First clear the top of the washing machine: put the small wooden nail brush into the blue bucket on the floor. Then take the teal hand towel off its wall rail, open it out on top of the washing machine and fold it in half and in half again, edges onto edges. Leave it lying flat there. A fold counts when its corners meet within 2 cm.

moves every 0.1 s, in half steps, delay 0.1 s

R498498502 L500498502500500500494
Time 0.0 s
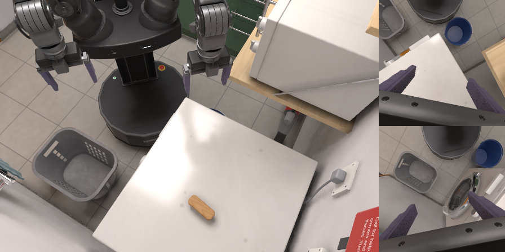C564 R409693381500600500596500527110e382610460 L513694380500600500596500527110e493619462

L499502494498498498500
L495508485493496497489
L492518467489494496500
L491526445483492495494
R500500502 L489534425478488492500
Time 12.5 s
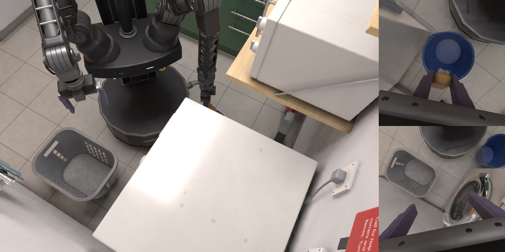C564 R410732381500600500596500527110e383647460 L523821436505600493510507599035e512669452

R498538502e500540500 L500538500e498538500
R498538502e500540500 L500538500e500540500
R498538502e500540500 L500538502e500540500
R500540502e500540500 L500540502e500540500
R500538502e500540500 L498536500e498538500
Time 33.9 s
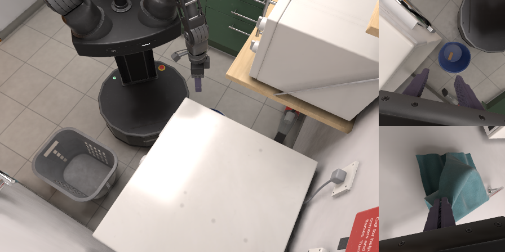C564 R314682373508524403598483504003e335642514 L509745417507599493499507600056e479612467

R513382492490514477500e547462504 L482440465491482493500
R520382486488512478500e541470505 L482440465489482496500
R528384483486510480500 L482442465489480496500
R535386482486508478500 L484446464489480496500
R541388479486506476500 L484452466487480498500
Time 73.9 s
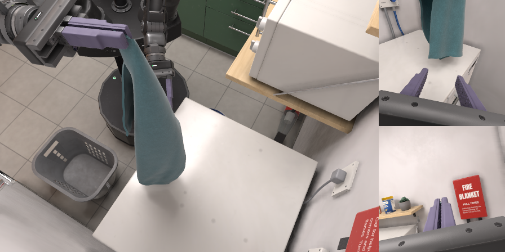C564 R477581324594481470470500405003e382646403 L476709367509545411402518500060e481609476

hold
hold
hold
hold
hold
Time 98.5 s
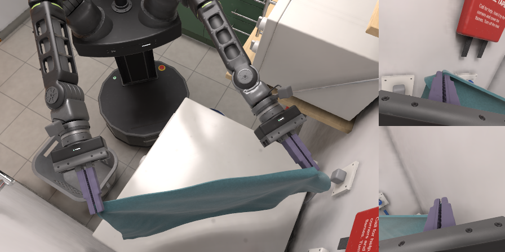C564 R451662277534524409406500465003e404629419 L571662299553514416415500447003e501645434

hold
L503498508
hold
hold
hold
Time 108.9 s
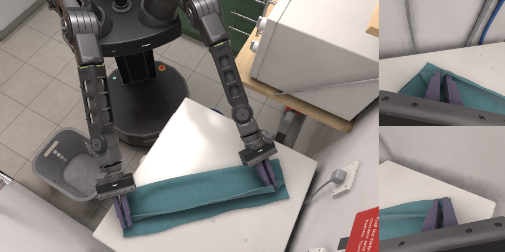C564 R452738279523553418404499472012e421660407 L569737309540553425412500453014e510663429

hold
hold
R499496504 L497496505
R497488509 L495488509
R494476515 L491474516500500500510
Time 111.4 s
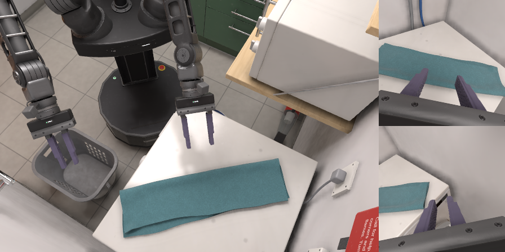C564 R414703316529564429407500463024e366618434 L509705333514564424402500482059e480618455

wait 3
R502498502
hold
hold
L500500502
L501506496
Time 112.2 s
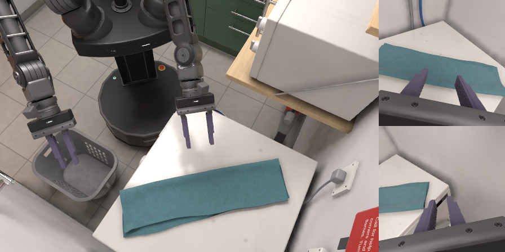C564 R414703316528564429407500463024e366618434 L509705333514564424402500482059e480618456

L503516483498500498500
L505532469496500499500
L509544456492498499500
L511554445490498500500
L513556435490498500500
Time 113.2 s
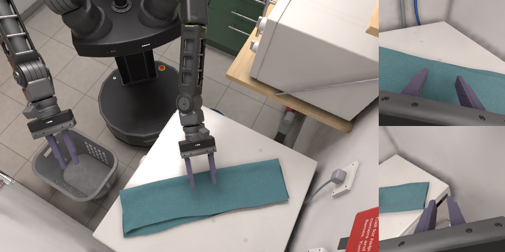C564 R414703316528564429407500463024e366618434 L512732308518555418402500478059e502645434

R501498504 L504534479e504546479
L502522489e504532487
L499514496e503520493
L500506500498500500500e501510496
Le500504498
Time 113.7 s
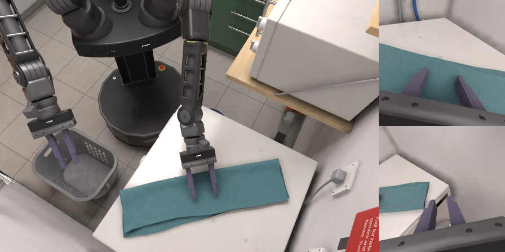C564 R414703317528564429407500463024e366618434 L513740303519553418402500478059e503655429

hold
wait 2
L500500502
L500504502
L500506502
L500504502
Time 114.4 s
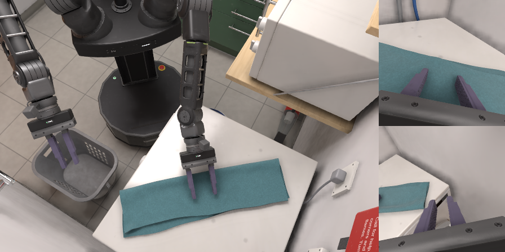C564 R414703317528564429407500463024e366618434 L513741303519553417402500478059e503656429

L500504502
L500506502
hold
hold
L500506502
L500506502500500500490
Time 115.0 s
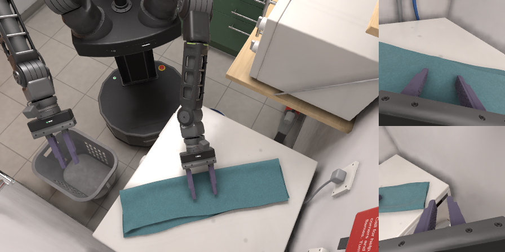C564 R414703317528564429407500463024e366618434 L513741303519553417402500478059e504656429

hold
hold
hold
hold
L501508504502500500497
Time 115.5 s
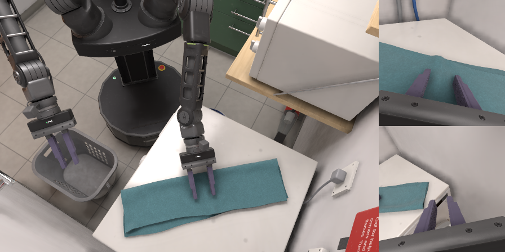C564 R414703317528564429407500463024e366618434 L513741303519552417402500478050e504657429

hold
L501506504
L501506504502502502490
hold
L503508504502500500497
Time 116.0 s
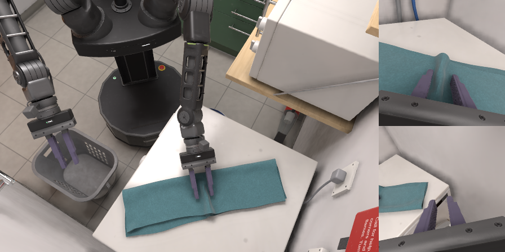C564 R414703317528564429407500463024e366618434 L513741303518552417402500479038e504657429

hold
L501506504502500502490
L501506504502500502490
L501506504502500500496
hold
hold
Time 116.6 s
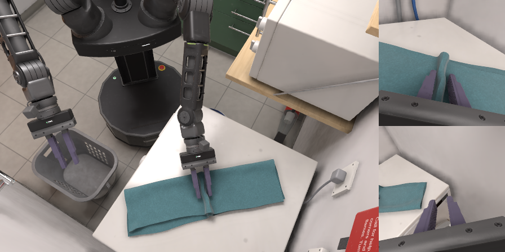C564 R414703317528564429407500463024e366618434 L513741303518553417402500479027e504657429

L501508504
hold
hold
L501506504500500502490
L501506504500500502490
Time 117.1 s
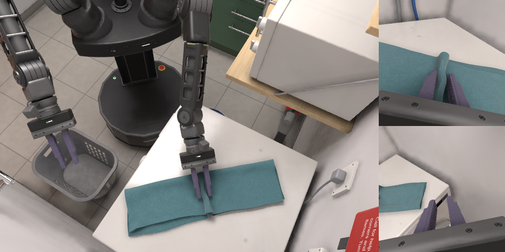C564 R414703317528564429407500463024e366618434 L513741303518552417402500479020e504657429

L503508504502500500495
hold
hold
hold
L503506506502500500493
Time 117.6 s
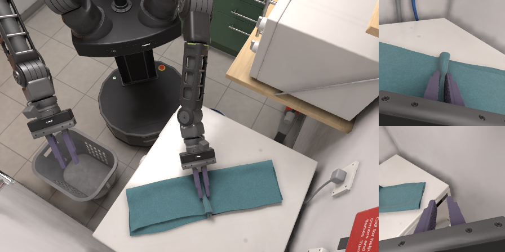C564 R414703317528564429407500463024e366618434 L513741303518552417402500479013e504657429

L503506506502500500493
L501508504502500502495
L501508504502500502495
L503506504502500500495
hold
hold
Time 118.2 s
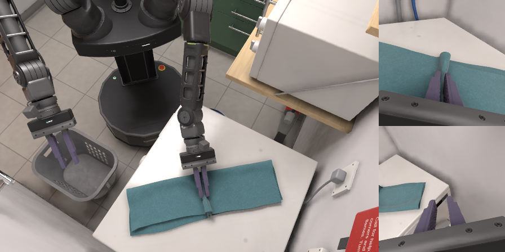C564 R414703317528564429407500463024e366618434 L513741303518553417402500479009e504657429

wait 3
L494492501
L486484500
L473466498
L462444494
L450428492
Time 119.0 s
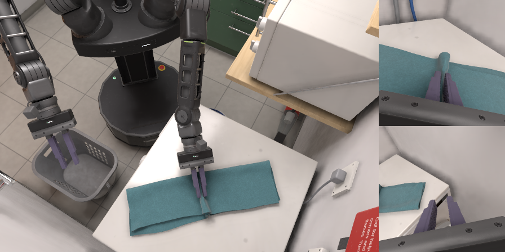C564 R414703316528564429407500463024e366618434 L510737302518553417402500479009e501654429

L446422491500498500500
L441418490e424464509
L437418488e461474511
L434424491
L434430491
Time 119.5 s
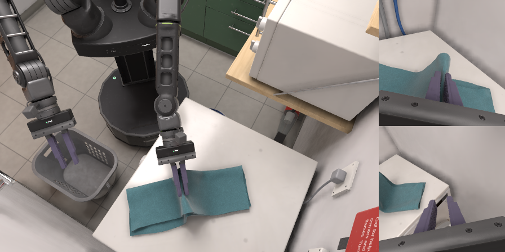C564 R414703317529564429407500463024e366618434 L494716299519553417402500478009e485643432

L431430488
L431432486
L435430487
L441426490
L452424494
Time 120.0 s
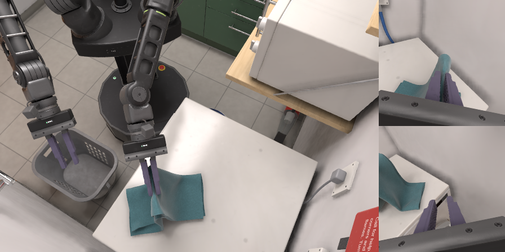C564 R414703316528564429407500463024e366618434 L475697294519553418402500478009e481643432

L467424496
L481428497
L490438500
L494454501
L498468502
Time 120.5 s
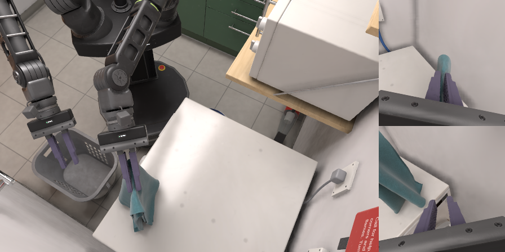C564 R414703316529564429407500463024e366618434 L466678293519554418402500478009e477645431

hold
L501494504
hold
hold
hold
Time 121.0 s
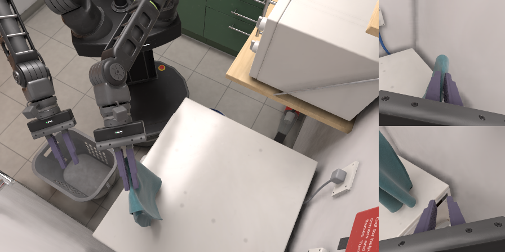C564 R414703316529564429407500463024e366618434 L466674293519553417402500478009e476645430

hold
hold
hold
L503496504
hold
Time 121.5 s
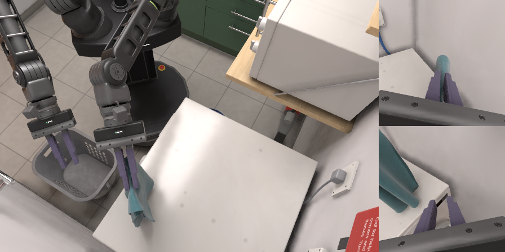C564 R414703316529564429407500463024e366618434 L466674293519553417402500478009e476645430

hold
hold
hold
hold
hold
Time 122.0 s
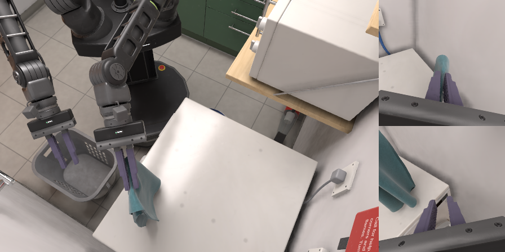C564 R414703316529564429407500463024e366618434 L466673293519553417402500478009e476645430

hold
hold
hold
hold
L509504505
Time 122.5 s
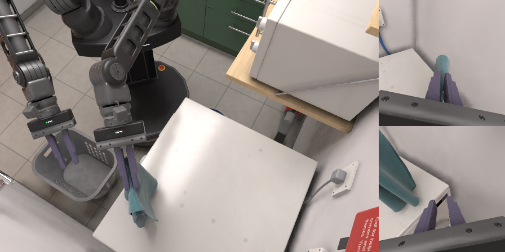C564 R414703316529564429407500463024e366618434 L466673293519553417402500478009e476645430

L519512507
L532524511
L545532513
L557538515
L568540517
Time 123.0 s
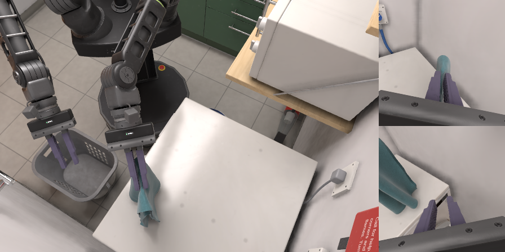C564 R414703316529564429407500463024e366618434 L472679294519553417402500478009e481642432

L572536520e535482516
L577530521e535484516
L577524521e537488516
L579524521e539492514
L576528519e537496512
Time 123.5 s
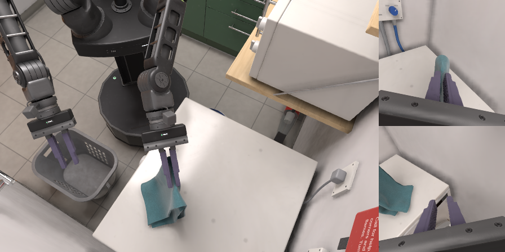C564 R414703317529564429407500463024e366618434 L492689298519553417402500478009e492636437

L574534518e532500509
L572538518e529504505
L570542518e525508504
L568546519e520510501
L566548517e518512497
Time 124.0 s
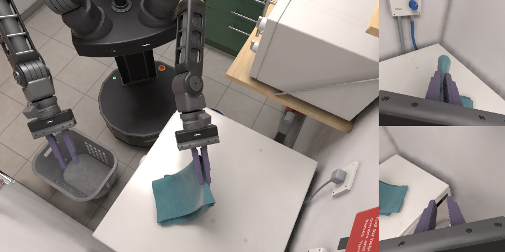C564 R414703317529564429407500463024e366618434 L513699303519553417402500478009e500636440

L566548517e513514494
L564548517e507516491
L564550517e489518482
L564552517e475524474
L564548515e485530474
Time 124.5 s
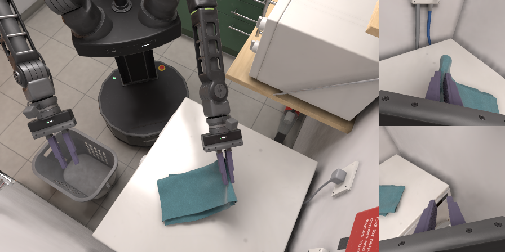C564 R414703317528564429407500463024e366618434 L532713307518554418402500478009e502640438

L564548515e504534479
L564550517e517536483
L564550517e523542482
L555546515
L545540513
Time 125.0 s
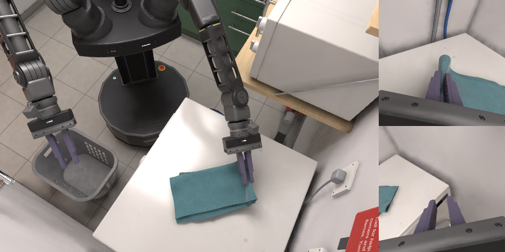C564 R414703317528564429407500463024e366618434 L549728311518553417402500478009e503648433

L534526508
L521516506
L509506505
hold
hold
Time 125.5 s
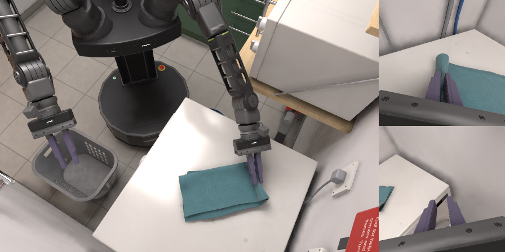C564 R414703317528564429407500463024e366618434 L557735313518553417402500478009e508655431

hold
hold
L498498502
L496498503
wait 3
L507498505502500498500
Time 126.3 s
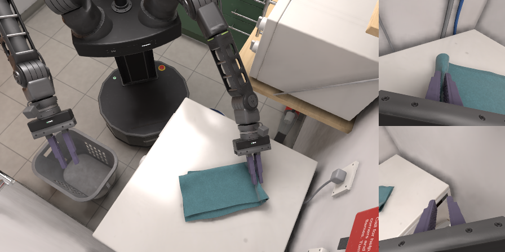C564 R414703317528564429407500463024e366618434 L557735313519553417402500478009e507654431

L515498507503500495500
L524498508507500491500
L530498509508498486500
L533500513508498486500
L531498513508498486500
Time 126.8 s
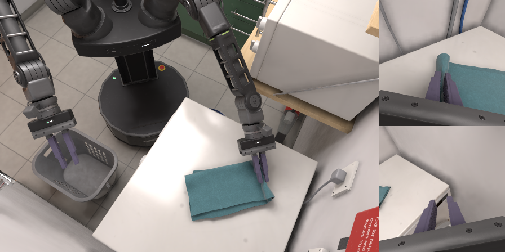C564 R414703317528564429407500463024e366618434 L563735314523556420403509478009e509655432

L526498510506498489500
L517498507505498491500
L509500507
L503498504502500498500
L500498502
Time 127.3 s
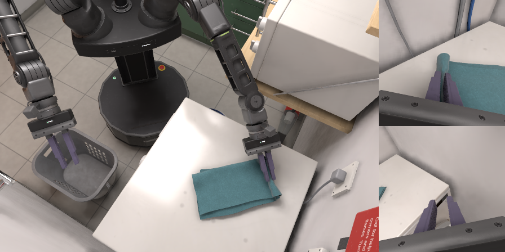C564 R414703317528564429407500463024e366618434 L568735316528558423404517477009e509656431

hold
hold
L494490501498500500500
L488478500
L480460499496502503500
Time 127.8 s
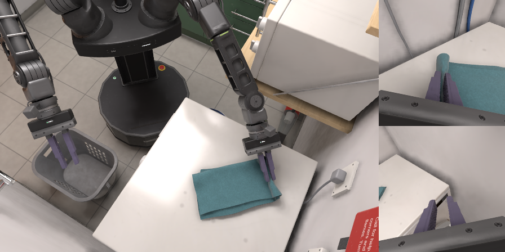C564 R414703317528564429407500463024e366618434 L568734315528557423404516477009e509656431

L473444497495502505500
L462432494493502509500
L454424492492502512500
L448420491491502518500
L443418489492502524500e465468508
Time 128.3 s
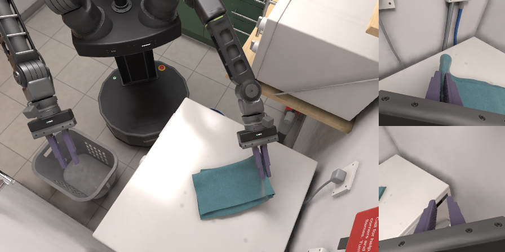C564 R414703317528564429407500463024e366618434 L558717313522554419403507478009e505646435

L439416488491500528500
L435420489491500532500
L435424489492500534500
L435430489492500536500
L437436488492500536500
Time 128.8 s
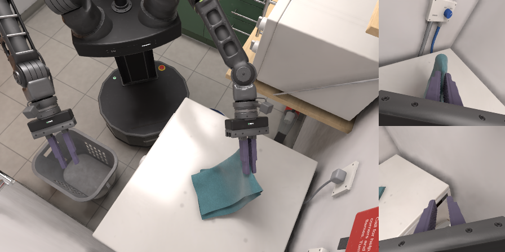C564 R414703317528564429407500463024e366618434 L540695309507552415405477479009e497636438

L437442488492500536500
L437444487490500536500
L437446488490502534500
L435450489492502534500
L433456487492500536500
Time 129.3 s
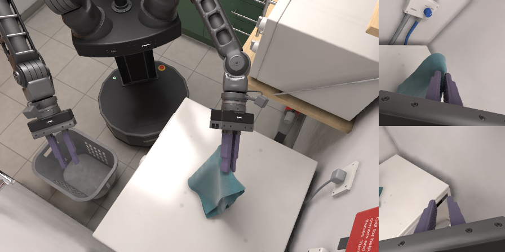C564 R414703317528564429407500463024e366618434 L523680305490544411418446482009e495632441

L431464486492500536500e492498499
L429472486492500536500e491500497
L427480486492500536500e496500499
L427484486492500534500e497502496
L429488488491500532500e497506494
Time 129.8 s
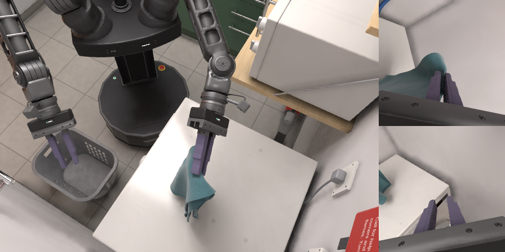C564 R414703316528564429407500463024e366618434 L503672300478532408442420486009e493631442

L431494489491500532500e497508492
L435498489493500530500e494510489
L437500488492500526500e491512485
L439504490494500523500e491514485
L443506489494500523500e489516484
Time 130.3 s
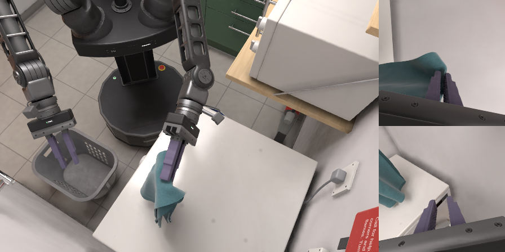C564 R414703316528564429407500463024e366618434 L484672296471519406466406492009e491632441

L450506492494502521500e487516482
L456504493495502519500
L469502497496500513500
L482500499497500509500
L490498502499500506500
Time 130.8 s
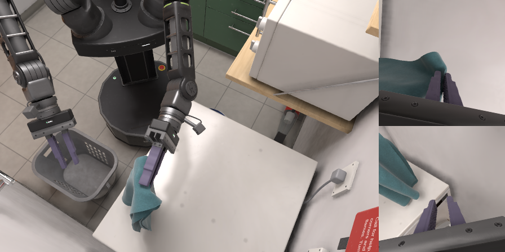C564 R414703316529564429407500463024e366618434 L472674294468510406481402496009e488635437

hold
hold
hold
hold
hold
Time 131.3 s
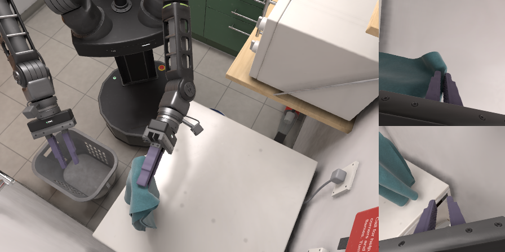C564 R414703317528564429407500463024e366618434 L472674294468509406483402496009e488636437

L503498504
hold
hold
hold
hold
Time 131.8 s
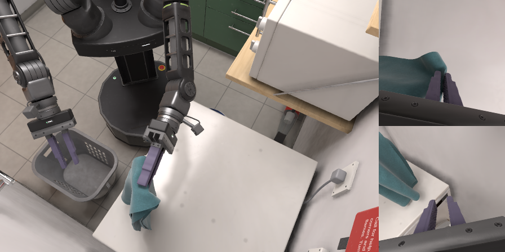C564 R414703316528564429407500463024e366618434 L472674294468510406483402496009e488636437

hold
hold
hold
hold
hold
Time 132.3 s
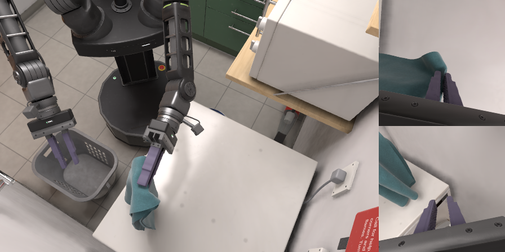C564 R414703316529564429407500463024e366618434 L472674294468510406483402496009e488636437

hold
hold
hold
hold
hold
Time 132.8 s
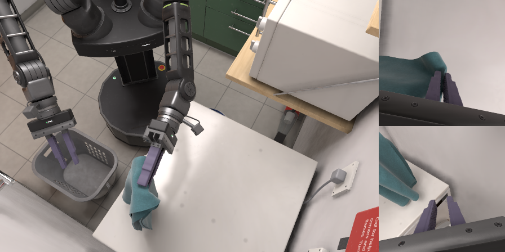C564 R414703316528564429407500463024e366618434 L472674294468510406483402496009e488636437

hold
hold
hold
hold
hold
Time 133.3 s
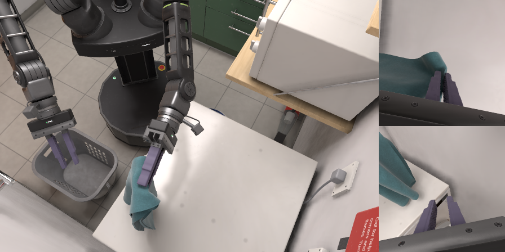C564 R414703316528564429407500463024e366618434 L472674294468510406483402496009e488636437

hold
hold
hold
hold
hold
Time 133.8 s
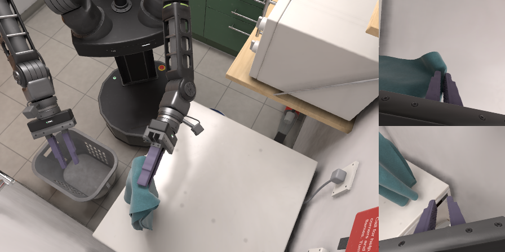C564 R414703316528564429407500463024e366618434 L472674294468510406483402496009e488636437

hold
hold
hold
hold
hold
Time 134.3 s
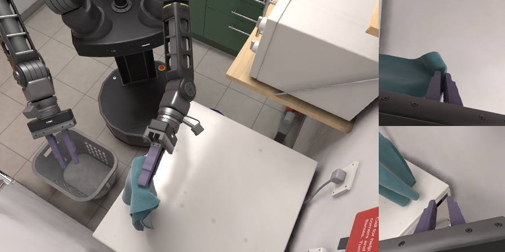C564 R414703316529564429407500463024e366618434 L472674294468510406483402496009e488636437

hold
hold
hold
hold
hold
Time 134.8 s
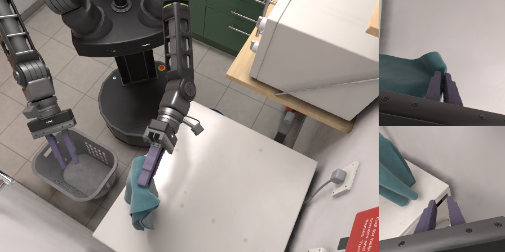C564 R414703316529564429407500463024e366618434 L472674294468510406483402496009e488636437

hold
hold
hold
hold
hold
hold
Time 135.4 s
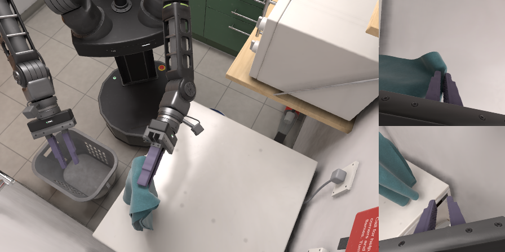C564 R414703316528564429407500463024e366618434 L472674294468510406483402496009e488636437

hold
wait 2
R510502500498494498506 L500492502
R522506498495486497510 L500486502
R538512496491478495500 L500478502
R552514495488472492513 L501470504
